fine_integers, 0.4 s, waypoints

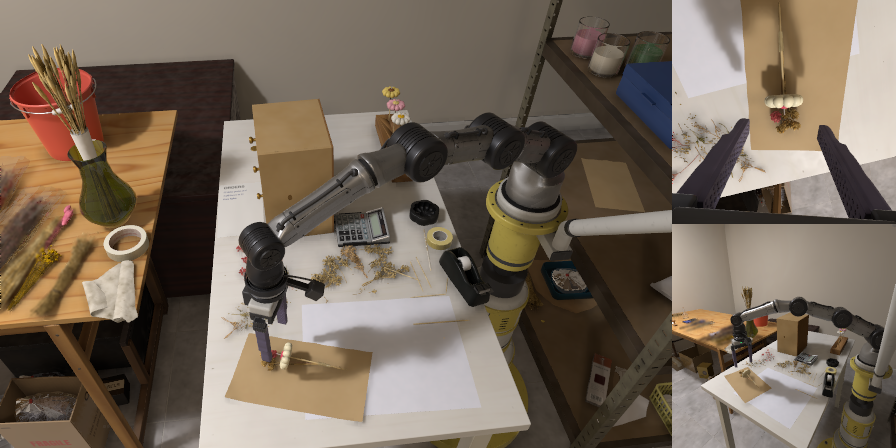R 574 266 91, 0 0 -100, 37 93 0, 72. Camera 522 812 896, -8 -71 -70, -99 11 0
57375,26587,9107,5925,30841,5,7150

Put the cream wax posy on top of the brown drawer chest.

56977,26631,8707,5520,30916,5,7690
